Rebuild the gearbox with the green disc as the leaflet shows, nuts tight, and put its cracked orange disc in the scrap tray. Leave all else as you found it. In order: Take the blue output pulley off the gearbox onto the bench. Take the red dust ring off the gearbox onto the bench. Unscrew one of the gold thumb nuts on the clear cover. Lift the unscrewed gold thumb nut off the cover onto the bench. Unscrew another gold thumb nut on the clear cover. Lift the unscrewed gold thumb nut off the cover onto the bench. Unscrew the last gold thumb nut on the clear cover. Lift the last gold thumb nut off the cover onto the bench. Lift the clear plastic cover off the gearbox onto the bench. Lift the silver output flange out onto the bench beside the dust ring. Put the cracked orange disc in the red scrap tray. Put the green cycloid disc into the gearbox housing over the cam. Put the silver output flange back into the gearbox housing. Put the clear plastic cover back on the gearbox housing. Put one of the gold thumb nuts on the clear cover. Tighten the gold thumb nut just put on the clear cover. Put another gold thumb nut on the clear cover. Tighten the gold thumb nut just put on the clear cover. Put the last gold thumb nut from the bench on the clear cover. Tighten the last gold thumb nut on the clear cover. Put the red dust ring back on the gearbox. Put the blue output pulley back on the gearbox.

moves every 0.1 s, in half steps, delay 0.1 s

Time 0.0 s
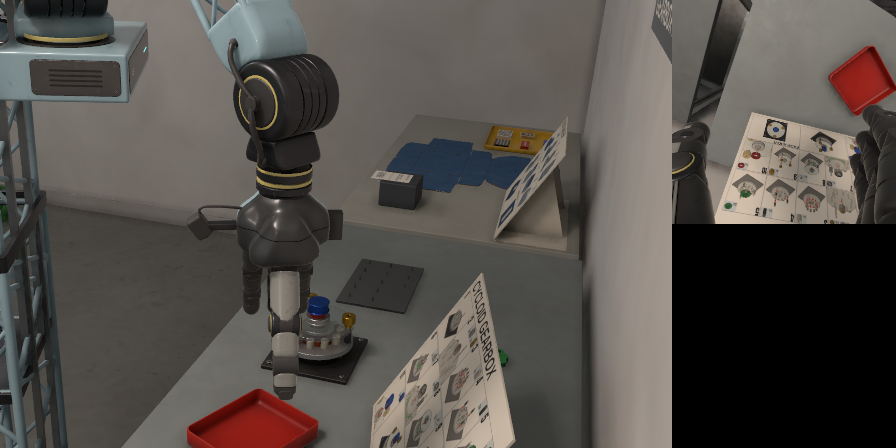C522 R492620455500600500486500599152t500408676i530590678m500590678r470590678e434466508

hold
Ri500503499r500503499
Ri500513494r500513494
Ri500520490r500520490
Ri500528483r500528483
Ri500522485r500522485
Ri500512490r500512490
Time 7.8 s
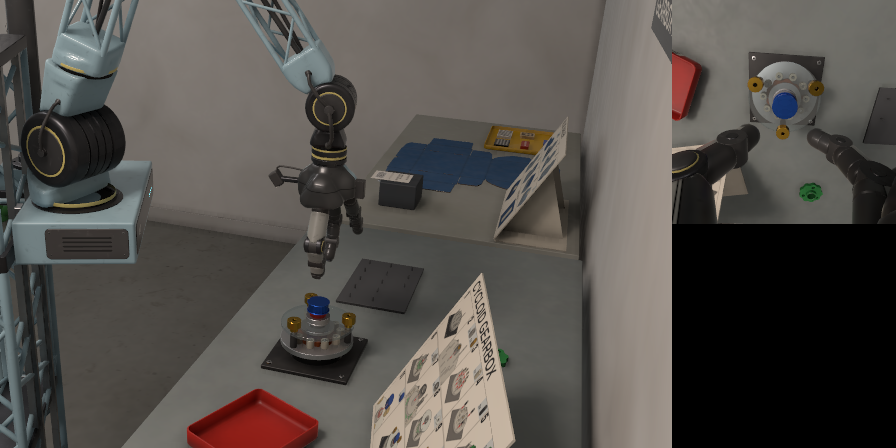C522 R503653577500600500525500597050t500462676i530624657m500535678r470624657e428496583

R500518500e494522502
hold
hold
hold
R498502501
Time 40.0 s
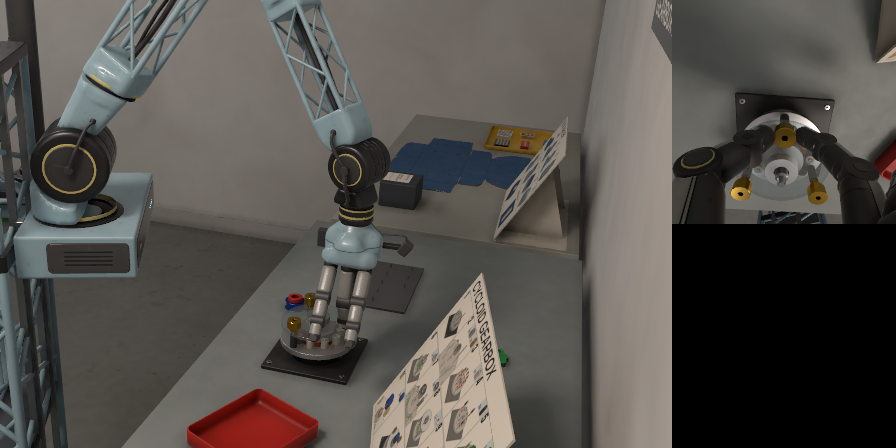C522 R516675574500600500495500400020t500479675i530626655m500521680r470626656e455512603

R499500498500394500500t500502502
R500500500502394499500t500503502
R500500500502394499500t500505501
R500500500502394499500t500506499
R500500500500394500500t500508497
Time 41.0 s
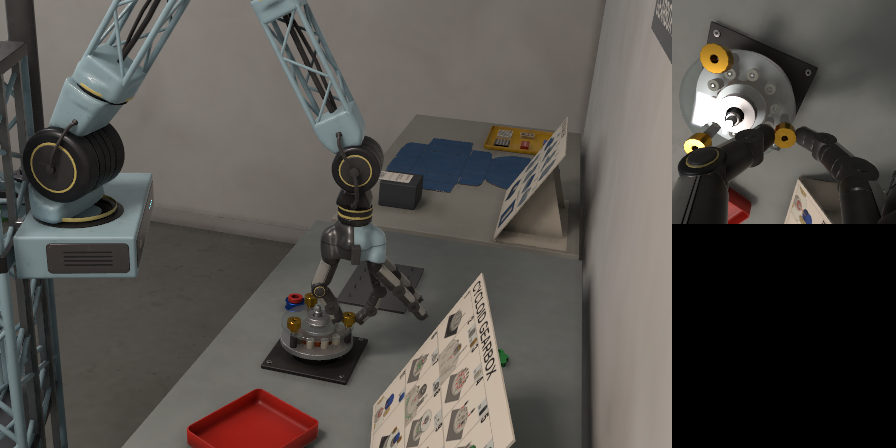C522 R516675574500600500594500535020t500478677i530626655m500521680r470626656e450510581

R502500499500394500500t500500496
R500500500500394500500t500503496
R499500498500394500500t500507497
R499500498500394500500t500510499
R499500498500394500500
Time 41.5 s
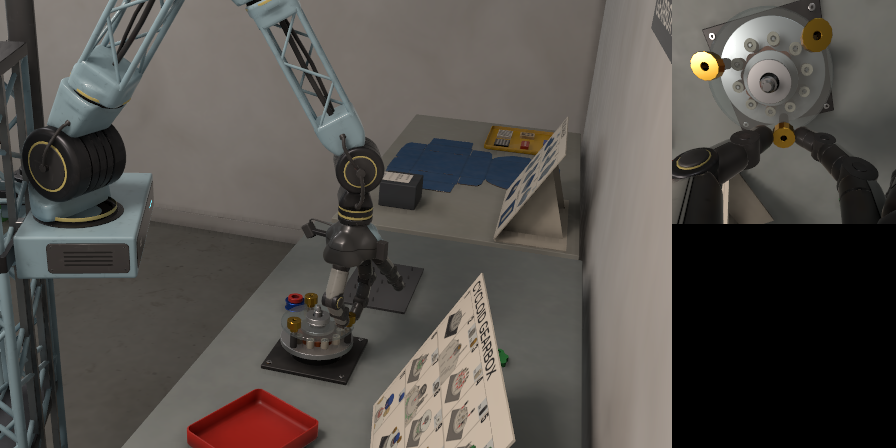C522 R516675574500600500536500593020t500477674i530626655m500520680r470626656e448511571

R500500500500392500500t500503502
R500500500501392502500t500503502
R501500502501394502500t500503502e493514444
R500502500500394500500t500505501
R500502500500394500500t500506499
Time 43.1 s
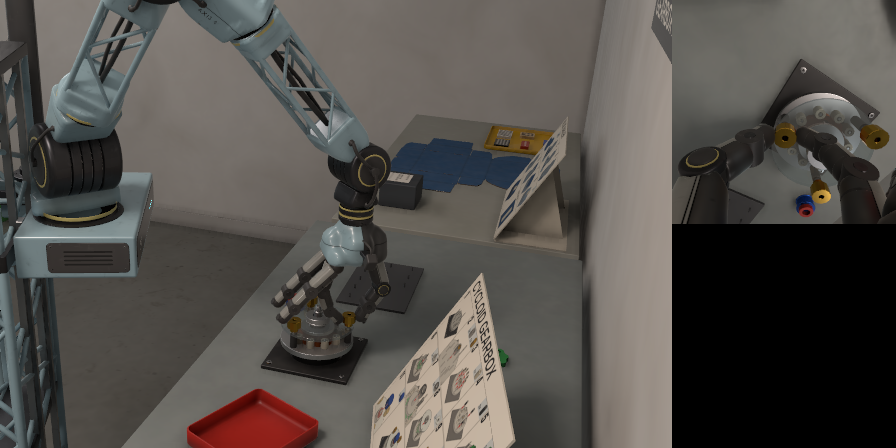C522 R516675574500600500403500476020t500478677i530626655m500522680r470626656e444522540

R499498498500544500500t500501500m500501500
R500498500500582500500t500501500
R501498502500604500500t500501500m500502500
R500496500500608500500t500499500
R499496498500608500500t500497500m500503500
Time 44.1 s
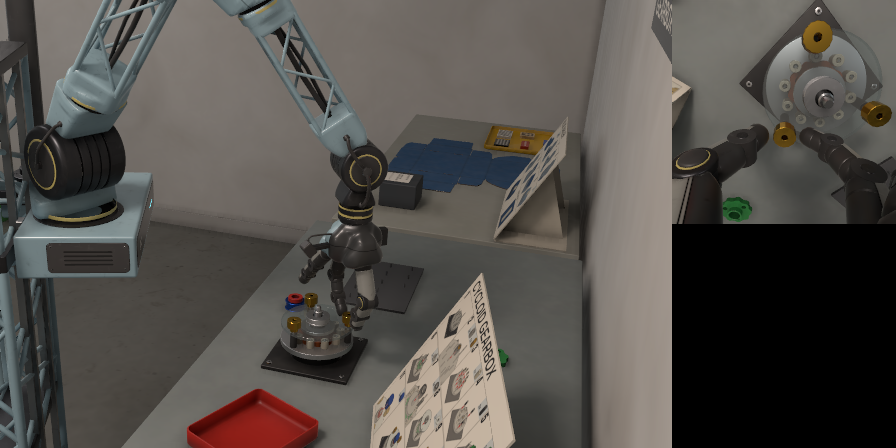C522 R516674574500600500470500595034t500470676i530626656m500528679r470625656e447513563

R498500501500606500500
R500498500500606500500m500499500
R500498500500606500500
R500500500500606500500e508494537
R498500501500606500500
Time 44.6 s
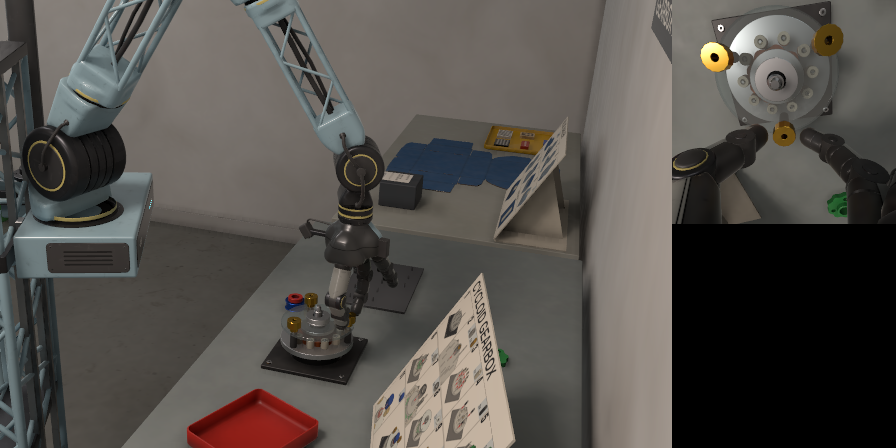C522 R516674574500600500567500574033t500471676i530625657m500527678r470625657e449510575

R498500501501606502500
R501500502500606500500
R501500502500606500500
R500500500500606500500
R500500500500606500500
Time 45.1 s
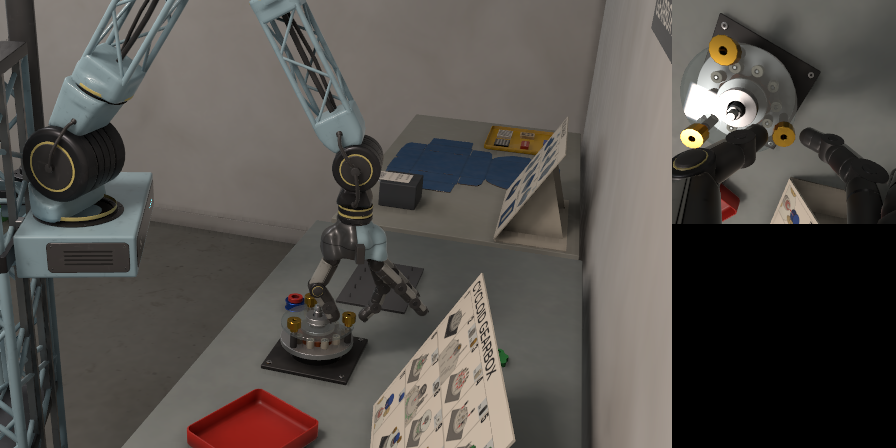C522 R516674574500600500600500499033t500471676i530625657m500527678r470625657e451510585

R500500500500606500500
R501500502500606500500
R500500500500606500500
R500500500500606500500
R500500500501606502500
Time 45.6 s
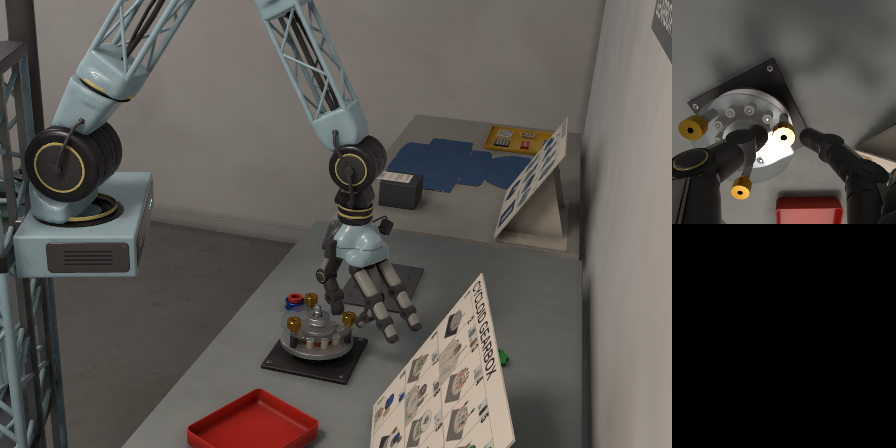C522 R516674574501600500550500413033t500471676i530625657m500527678r470625657e453510595

R501500502501606502500
R501500502498606501500
R498500501498606501500
R500500500500606500500
R502500499500606500500
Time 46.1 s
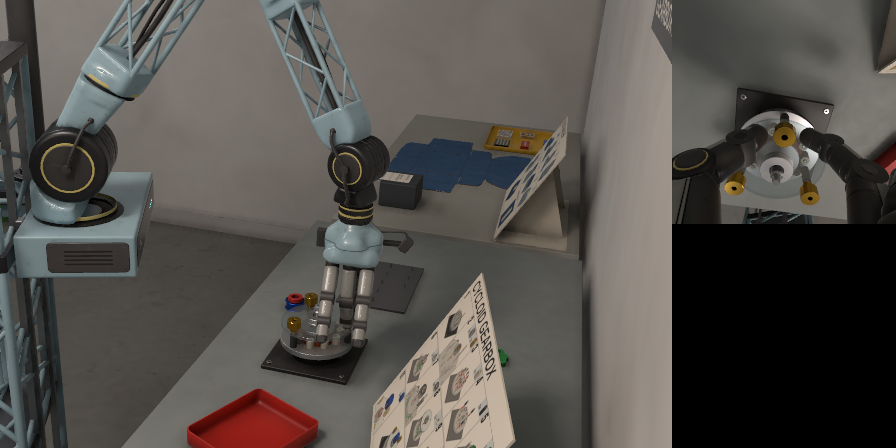C522 R515674574500600500468500405033t500471676i530625657m500527678r470625657e456512607

R502500499498606501500
R499500502498606501500e508512545
R500500500500606500500
R499502498500606500500
R500502500500606500500
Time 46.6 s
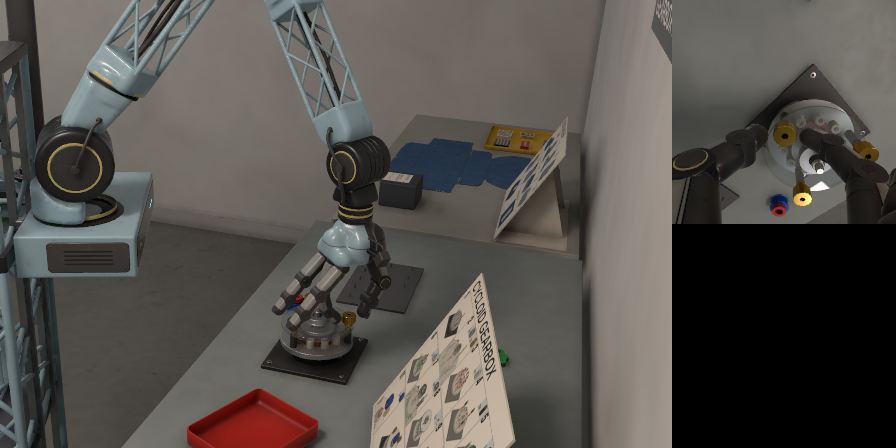C522 R516674574500600500405500470033t500471676i530625657m500527678r470625657e458515618

R501502502500606500500
R499502498500606500500
R499502498501598502500
R500502500501564502500
R500502500500526500500
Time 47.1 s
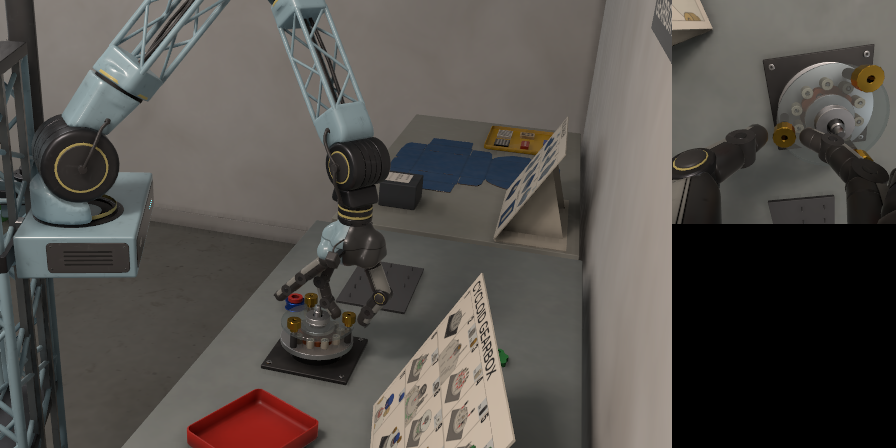C522 R516675574500600500419500558033t500471676i530625657m500527678r470625657e462520631

R499500498
hold
hold
Rt500509500i500501499m500494501r500501499
hold
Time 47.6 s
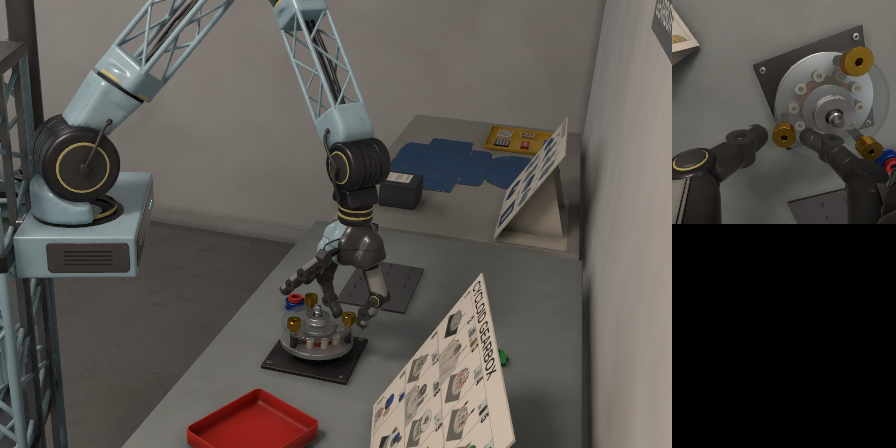C522 R516675574500600500420500560033t500471676i530625657m500527678r470625657e461520631

Rm500494500
Ri500501499m500492499
Rt500505500m500492499
Rt500506499
Rt500508498
Rt500509497m500493498
Rt500510496
Rt500510495
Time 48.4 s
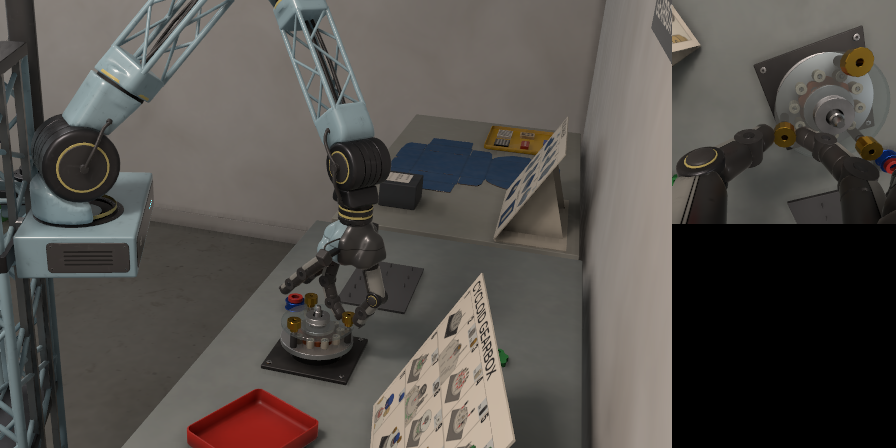C522 R516675574500600500420500560019t500479676i530626655m500522680r470626656e461520631

hold
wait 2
R498500501500458500500
R498500501500416500500
R500500500500394500500
R498500501500392500500
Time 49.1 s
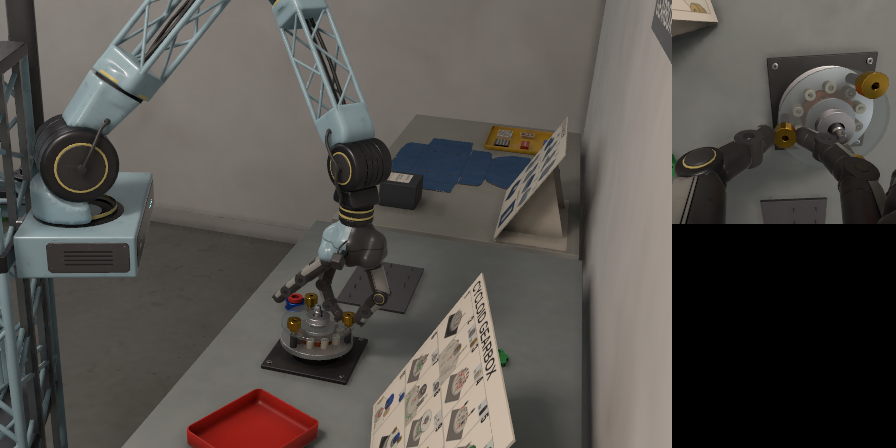C522 R516675574500600500402500518019t500479675i530626655m500521680r470626656e460518624

R498498501499392498500
R498498501499392498500
R498500501499392498500
R500498500500392500500
R499498498500394500500
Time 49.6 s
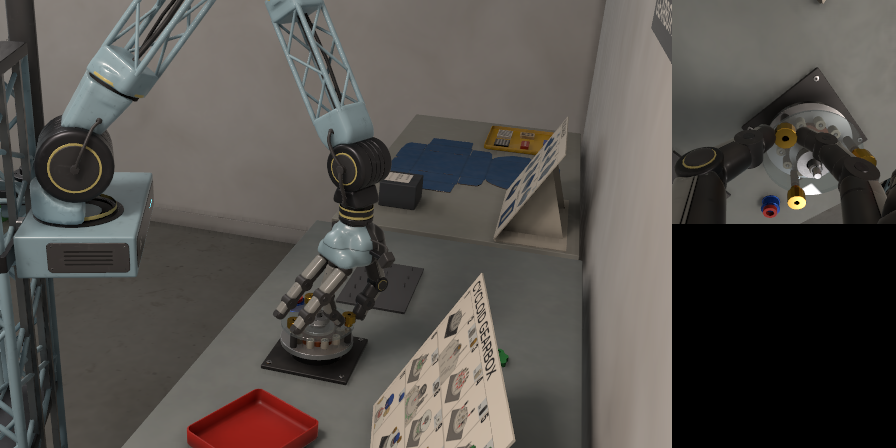C522 R516675574500600500428500430019t500479675i530626655m500522680r470626656e457513612

R499500498500394500500
R499498498502394499500
R499498498502394499500
R499498498502394499500
R499498498500394500500
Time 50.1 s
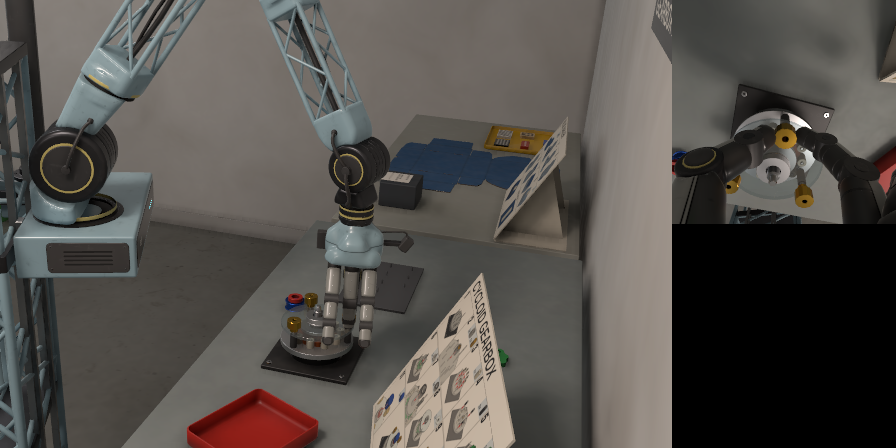C522 R516675574500600500514500401019t500479675i530626655m500522680r470626656e455511601

R501498498500394500500
R501498498502394499500
R501498498502394499500
R501500498502394499500
R501500498500394500500
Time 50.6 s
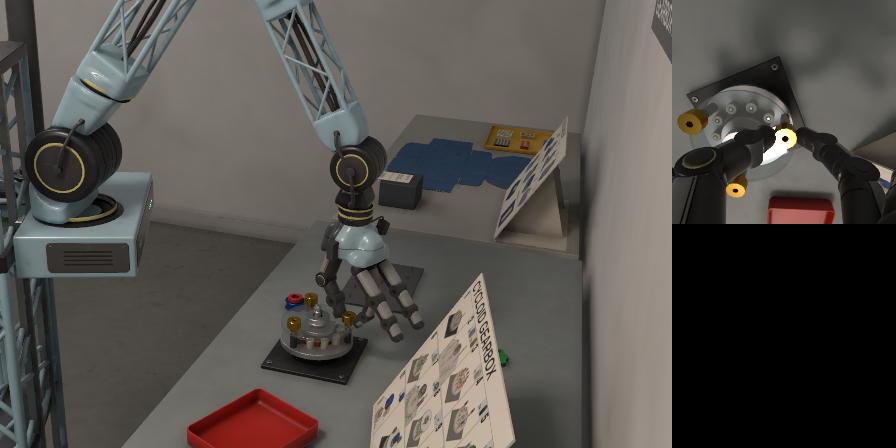C522 R515675574500600500588500453019t500479675i530626655m500522680r470626656e452510590

R503498497502394499500e488500447
R503498497502394499500
R503498497502394499500
R504500499500392500500
R504500499500392500500
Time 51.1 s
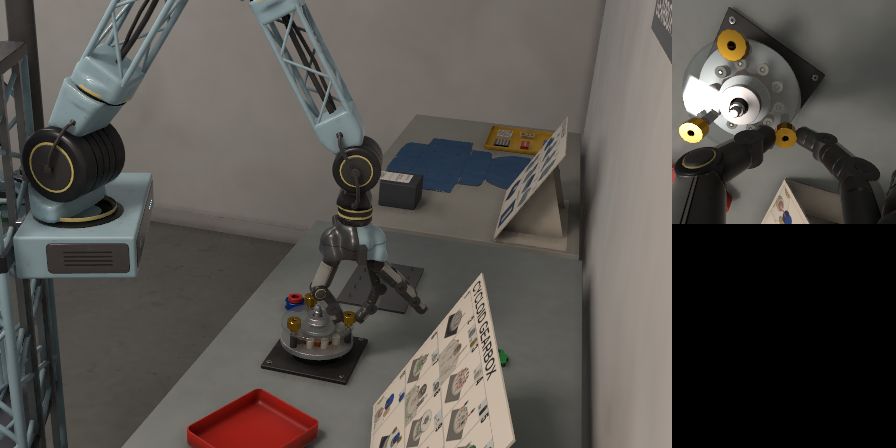C522 R515675574500600500590500543019t500479675i530626655m500522680r470626656e450510579

R504498499500394500500
R502498501500394500500
R502500501500394500500
R502500501500394500500
R502498501500394500500
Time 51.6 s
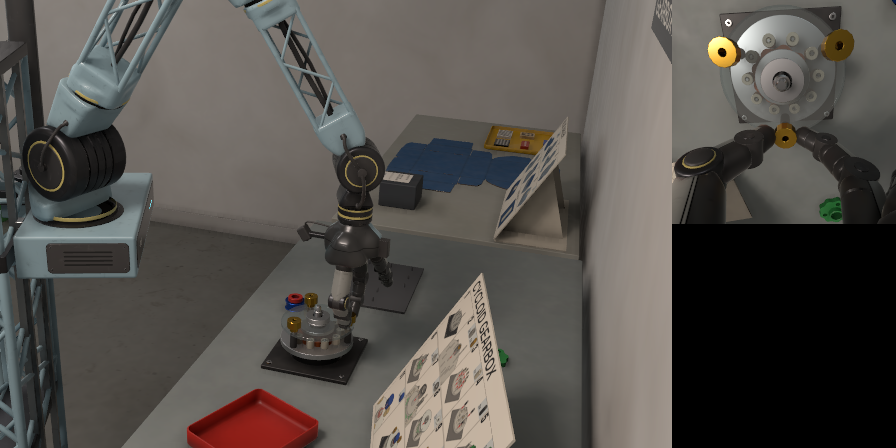C522 R516675574500600499509501600019t500479675i530626655m500522680r470626656e448512568

R502500501500394500500
R502500501500394500500
R501500502501394502500e492518440
R501500502501394502500
R500500500500394500500
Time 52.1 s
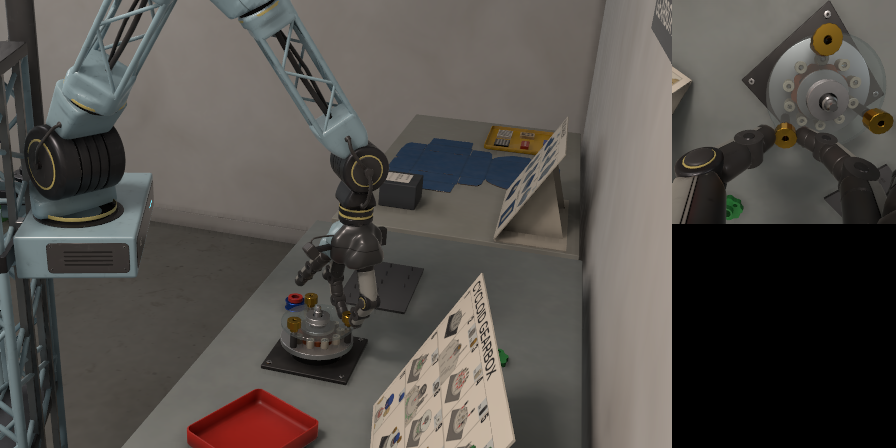C522 R516675574500600500425500566019t500480675i530626655m500522680r470626656e446516555

R501500502500392500500
R498498501500392500500
R498500501500394500500
R498500501500402500500
R498500501500436500500
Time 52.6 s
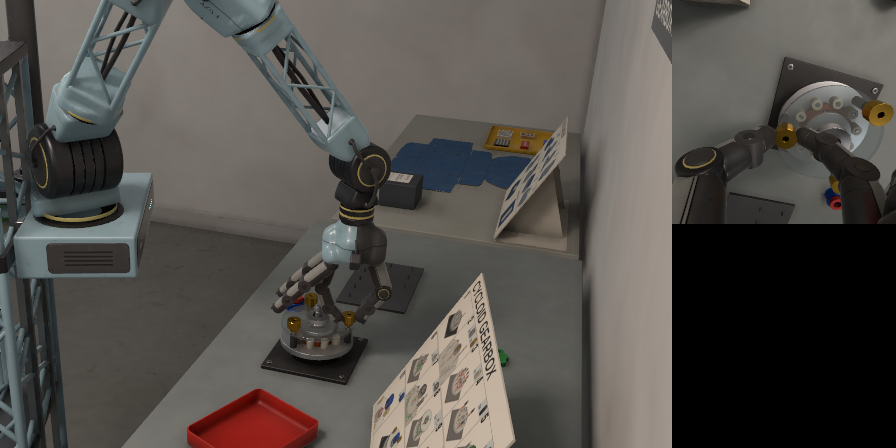C522 R516675574500600499401500488019t500480675i530626655m500522680r470626656e444521541

hold
R498500499500496500500
hold
hold
hold
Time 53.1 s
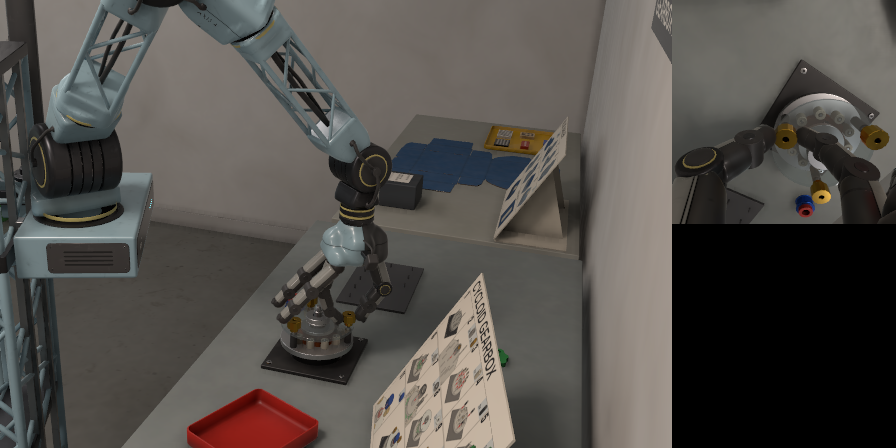C522 R516675574500600500403500476019t500480675i530626655m500522680r470626656e443523539

R498498499t500500501m500496499
R498498499500510500500t500501500m500499500
R498496499500542500500t500499500m500501500
R500498500500578500500
R500496500500600500500t500500499m500502500
R500496500500606500500t500500499
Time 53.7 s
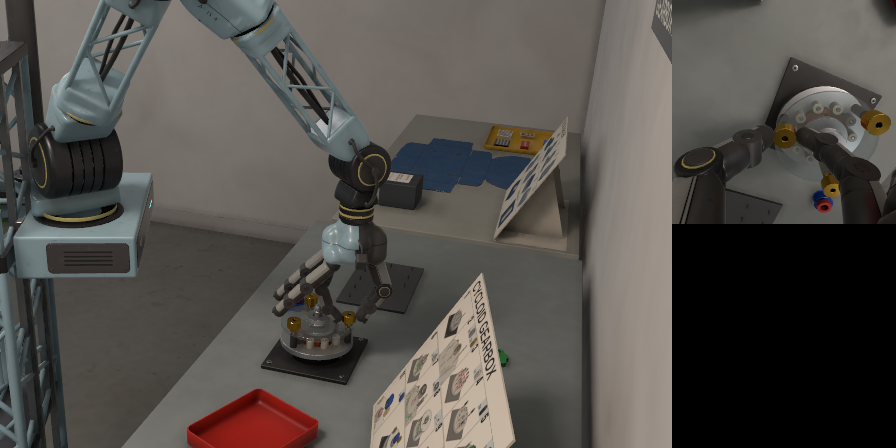C522 R516674574500600500401500511023t500477676i530626655m500524680r470626656e444519546

R500498500500606500500t500496499m500505499
R500500500500604500500t500492500i500499501m500506499r500499501
R500500500500602500500m500504498
R498498501500602500500t500496501m500501499
R498498501500602500500i500499501m500499499
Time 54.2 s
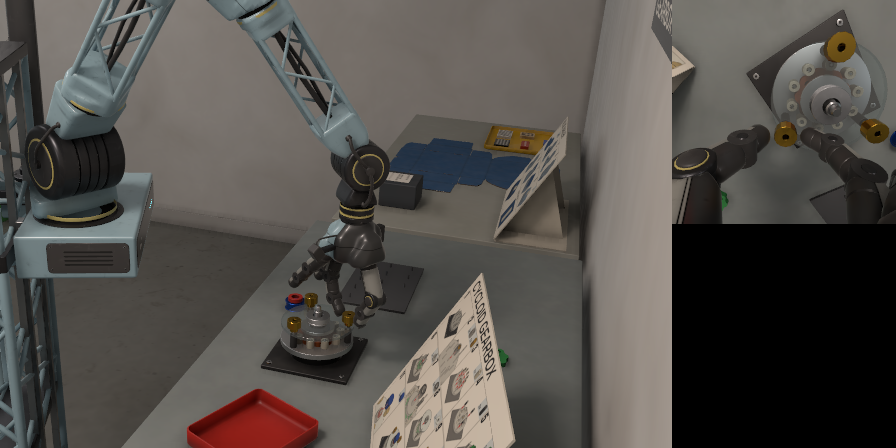C522 R516674574500600500449500586034t500471675i530626656m500529679r470625656e446514559

R500500500500602500500
R500500500500602500500
R500500500500602500500m500499500
R498500501500604500500
R500500500500604500500
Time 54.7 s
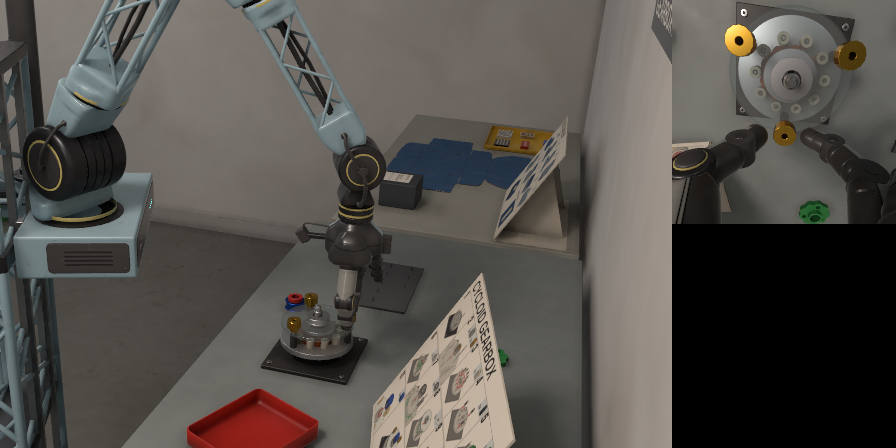C522 R516674574500600500537500593034t500470676i530625657m500528678r470625657e448511571

R500498500500602500500
R500498500500602500500
R500500500501602502500
R501500502501602502500
R501500502498602501500
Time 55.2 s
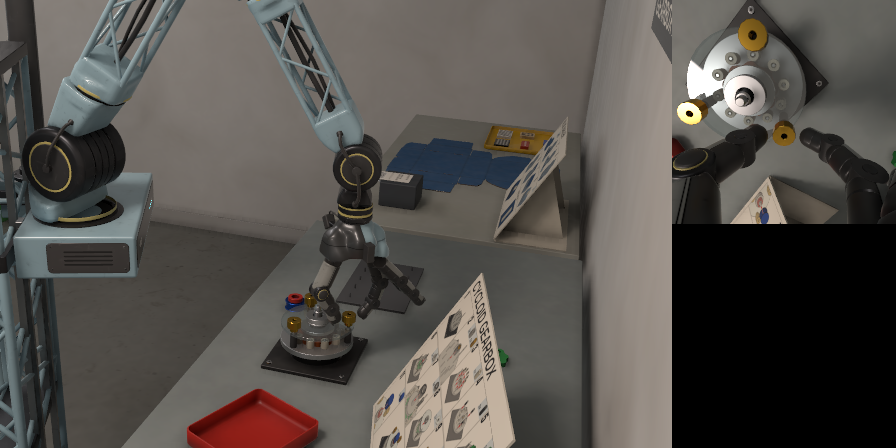C522 R516674574500600500596500528034t500470676i530625657m500527678r470625657e450510581

R498500501498602501500
R498500501500602500500
R500500500500602500500
R500500500500602500500e507500533
R501500502500604500500
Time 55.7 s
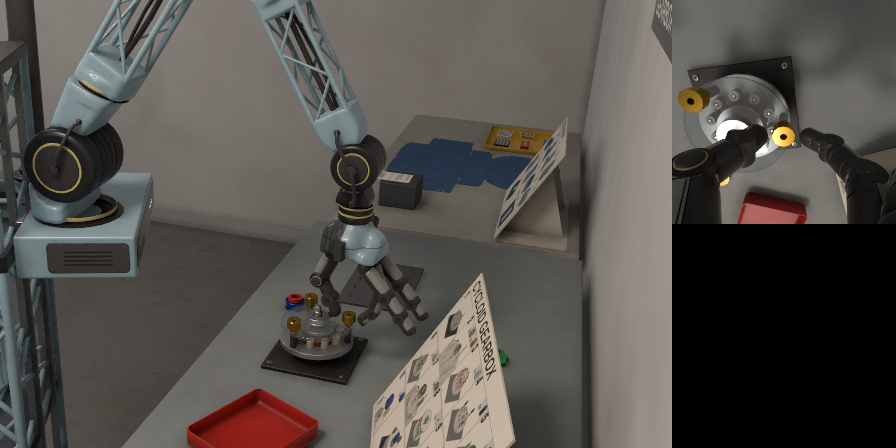C522 R516674574500600500575500434034t500470676i530625657m500527678r470625657e452510592

R500500500500604500500
R500500500500602500500
R501500502498602501500
R500500500498602501500
R501500502500602500500
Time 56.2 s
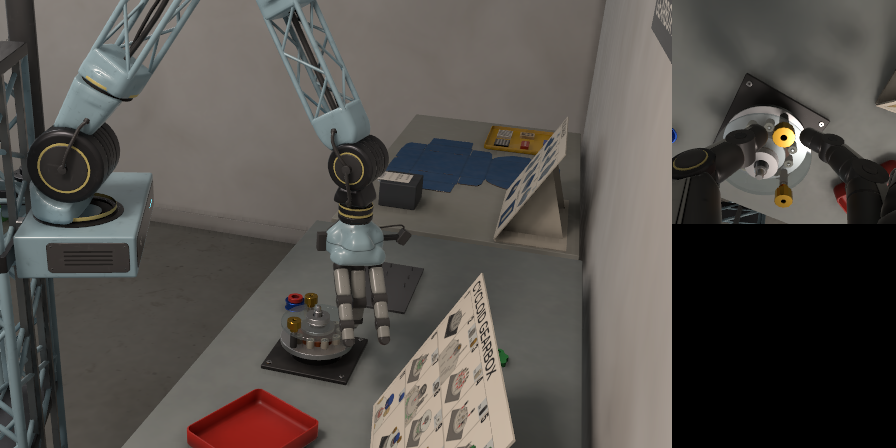C522 R516674574500600500503500400034t500470676i530625657m500527678r470625657e454511602

R500500500500602500500
R500500500500602500500
R502500499500602500500
R500500500500602500500
R500500500500604500500
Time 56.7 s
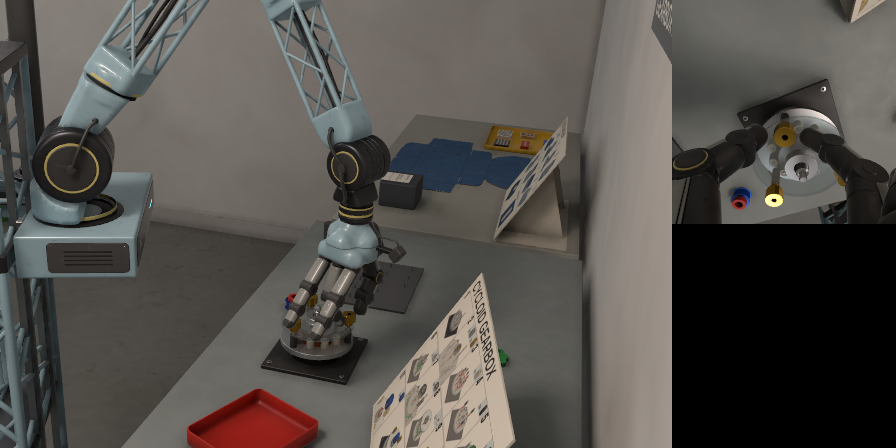C522 R516674574500600500423501436034t500470676i530625657m500527678r470625657e457513613

R500502500499604502500
R500504500499602502500
R500504500500602500500e513518546
R500502500500596500500
R499500498500562500500
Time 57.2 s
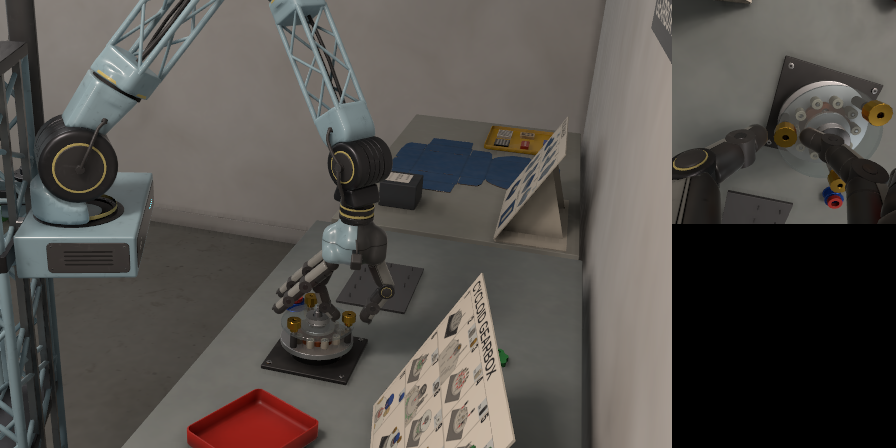C522 R516674574500600500402500522034t500470676i530625657m500527678r470625657e460518625

hold
R499500498500504500500
hold
hold
Rt500509500i500501499m500494501r500501499
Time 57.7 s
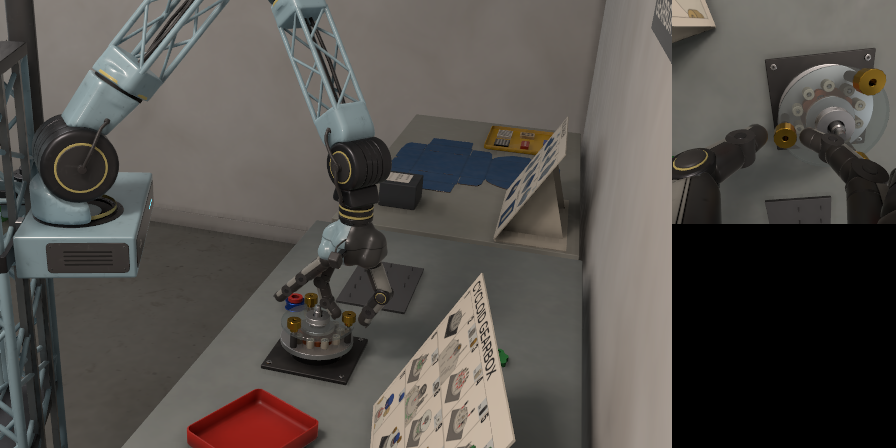C522 R516674574500600500408500540034t500470676i530625657m500527678r470625657e460519627

R498500501
Rm500494501
Rm500492499
Rt500503499m500491498
Rt500505499m500491498
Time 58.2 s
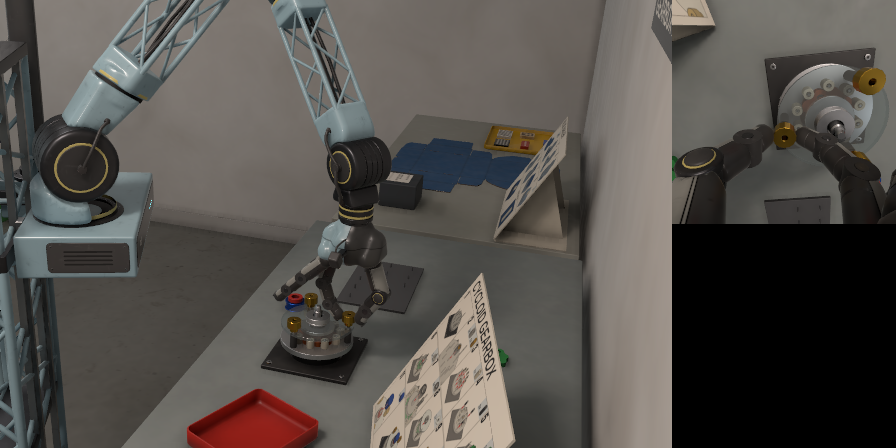C522 R516674574500600500408500540019t500478677i530626656m500521680r470626656e460518627

Rt500507499
Rt500508498
Rt500509497
Rt500510496
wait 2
R500500500500458500500
R500500500500418500500
R498500501500396500500t500500499
R498500501499396498500
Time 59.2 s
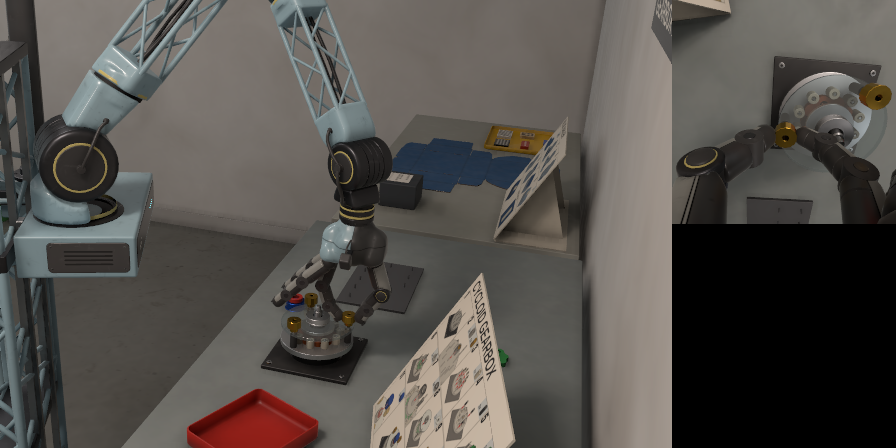C522 R516675574500600500400500505019t500479676i530626656m500522680r470626656e459516621

R498500501499396498500
R500500500500398500500t500503500
R502500499500398500500t500505499
R502500499500396500500t500508499
R500500500502396499500
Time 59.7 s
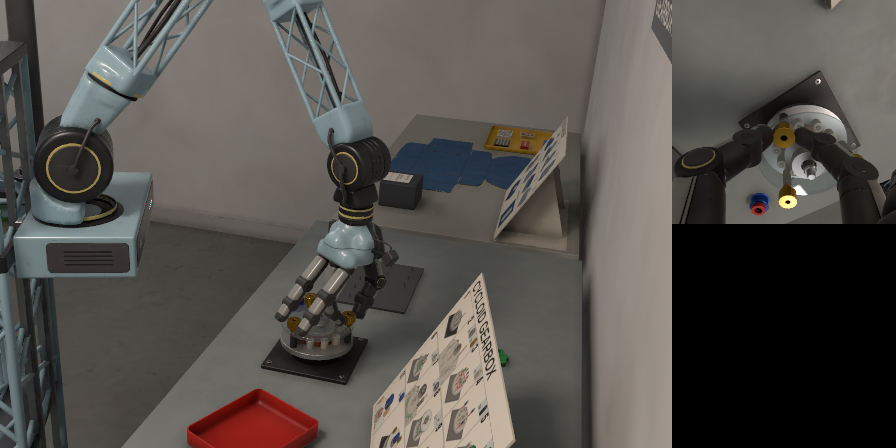C522 R516675574500600499435499424019t500477676i530626656m500520680r470626656e456512609

R500500500502398499500t500502499
R500500500500398500500t500503499
R500500500500398500500t500504498
R500500500500398500500t500506497
R500500500502398499500t500508496
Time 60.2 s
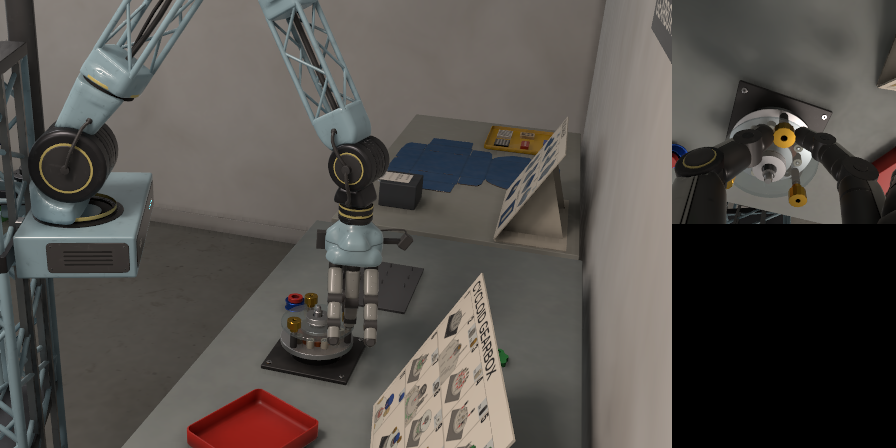C522 R516674574500600499520499402019t500478676i530626656m500520680r470626656e454510599

R500500500502396499500t500509496e490496449
R500500500502396499500
R502500499500398500500
R502500499500398500500
R502500499500398500500
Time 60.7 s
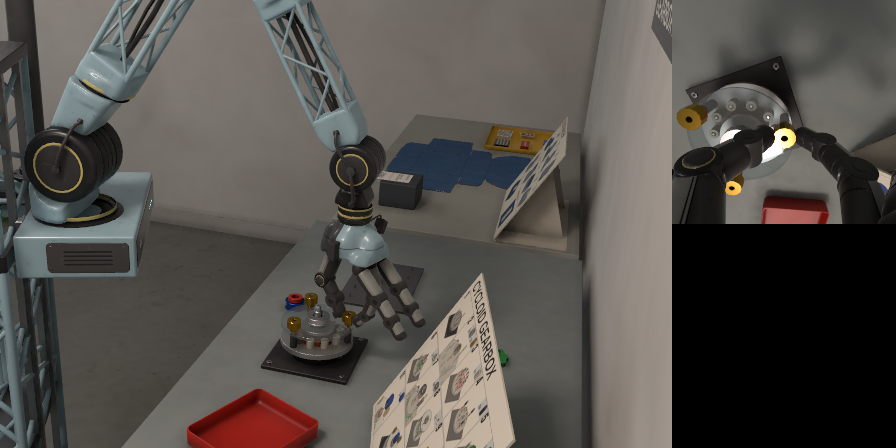C522 R516675574500600499593500464019t500478676i530626656m500521680r470626656e452510588

R499500498502398499500t500502501
R500500500501398502500t500503501
R500500500501396502500t500504501
R500500500500396500500t500506500
R499500498502398499500t500508498
